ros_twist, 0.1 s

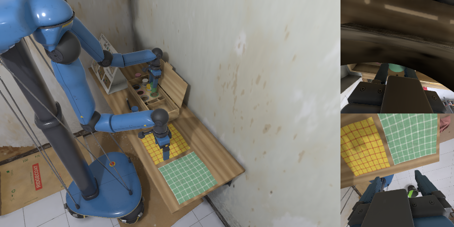R 336 -375 985, 0 0 -100, 0 -100 0, 94. L 497 200 925, -19 -2 -98, 12 -99 0, 43. Base. Camera 117 -1011 1900, 27 65 -71, 92 -39 -1

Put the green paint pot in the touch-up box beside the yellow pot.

right_twist: {linear: {x: 0.000, y: 0.000, z: 0.000}, angular: {x: 0.00, y: 0.00, z: 0.00}}
right_gripper: {position: 0.094}
left_twist: {linear: {x: 0.002, y: -0.004, z: -0.095}, angular: {x: 0.00, y: 0.00, z: 0.00}}
left_gripper: {position: 0.034}
cmd_vel: {linear: {x: 0.000, y: 0.000}, angular: {z: 0.00}}
